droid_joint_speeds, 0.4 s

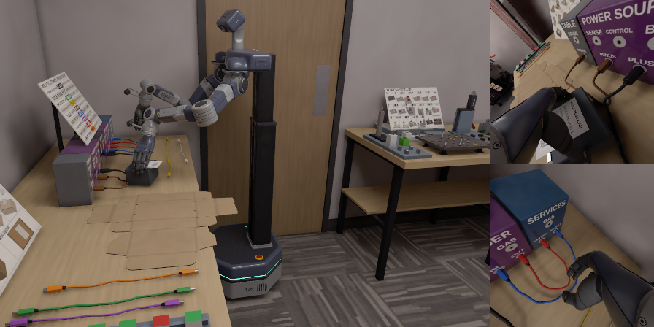R joints 3 49 -35 78 8 -113 105, 568 -94 143, 9 38 -92, 29 -89 -35, 29, tips 15 25 125, 23 68 125, 6 69 126, -10 40 66, -22 39 59. L joints 49 72 -100 85 37 -90 116, 540 337 72, 7 -3 -100, -32 -95 0, 96, tips 16 15 121, 21 -116 118, 3 -114 122, -13 -115 118, -28 -108 100. Torso joints 652. Base. Camera 421 1939 667, -21 -91 -35, -98 21 2

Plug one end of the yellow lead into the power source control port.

[0.00, 0.00, 0.00, 0.00, 0.00, 0.00, 0.00, 0.70, 0.000, 0.000, 0.000, 0.000, 0.000, 0.000, 0.000, 0.000, 0.000, 0.000, 0.000, 0.000, 0.000, 0.000, 0.000, 0.09, 0.00, -0.04, 0.12, -0.02, -0.01, 0.01, 0.00, 0.000, 0.000, 0.000, 0.000, 0.000, 0.000, 0.000, 0.000, 0.000, 0.000, 0.000, 0.000, 0.000, 0.000, 0.000, 0.001, 0.000, 0.000, 0.000]
